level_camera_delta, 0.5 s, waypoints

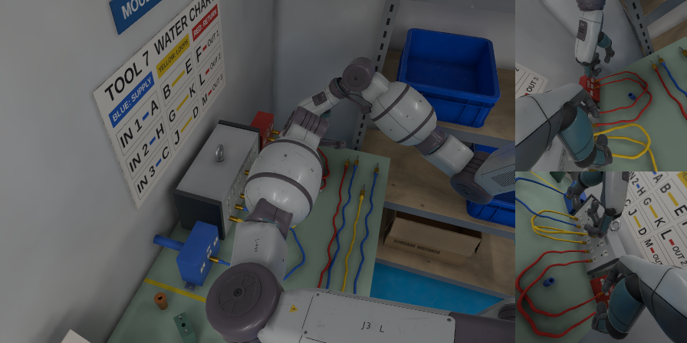R 155 813 961, -11 93 34, -96 0 -29, 12, tips 24 35 133, 26 81 135, 9 54 93. L 79 800 758, -17 98 -11, 8 -10 -99, 23, tips 24 -28 133, 25 -89 135, 8 -54 93. Base. Camera 961, 0 73 68, 100 0 0

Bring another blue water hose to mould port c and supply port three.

R521497467491518498501t500500500i500501500m500500500 L536510322494434487518t497512514i496488514m500500500 B500500500
